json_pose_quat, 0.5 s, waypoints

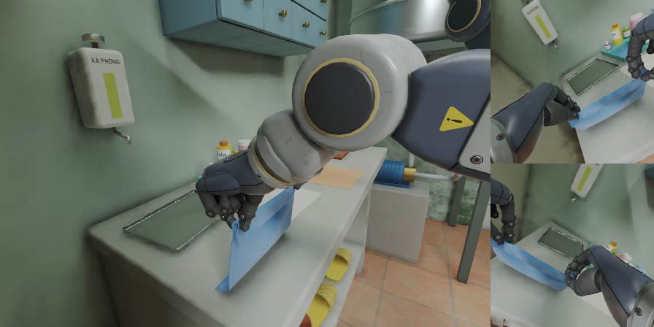R 465 -65 140, 28 3 -96, 85 -48 23, 0, tips 16 40 123, 23 54 125, 6 54 124, -10 43 56, -22 42 51. L 551 76 139, 10 -27 -96, -82 53 -23, 0, tips 14 -42 126, 24 -52 126, 6 -55 127, -10 -43 56, -22 -42 50. Base. Camera 503 372 312, 12 -95 -29, -99 -11 -5
{"right": {"position": [0.465, -0.065, 0.140], "rotation": [0.058, 0.849, 0.509, 0.129], "gripper": 0.000, "thumb": [0.016, 0.040, 0.123], "index": [0.023, 0.054, 0.125], "middle": [0.006, 0.054, 0.124], "ring": [-0.010, 0.043, 0.056], "little": [-0.022, 0.042, 0.051]}, "left": {"position": [0.551, 0.076, 0.139], "rotation": [0.020, 0.464, -0.874, 0.141], "gripper": 0.000, "thumb": [0.014, -0.042, 0.126], "index": [0.024, -0.052, 0.126], "middle": [0.006, -0.055, 0.127], "ring": [-0.010, -0.043, 0.056], "little": [-0.022, -0.042, 0.050]}, "base": [0.000, 0.000, 0.000]}

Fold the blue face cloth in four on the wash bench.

{"right": {"position": [0.487, -0.079, 0.154], "rotation": [0.028, 0.854, 0.508, 0.113], "thumb": [0.016, 0.044, 0.122], "index": [0.023, 0.050, 0.124], "middle": [0.006, 0.052, 0.123]}, "left": {"position": [0.574, 0.061, 0.152], "rotation": [0.039, 0.466, -0.877, 0.114], "thumb": [0.016, -0.057, 0.121], "index": [0.022, -0.045, 0.123], "middle": [0.006, -0.047, 0.123], "ring": [-0.010, -0.042, 0.056]}}
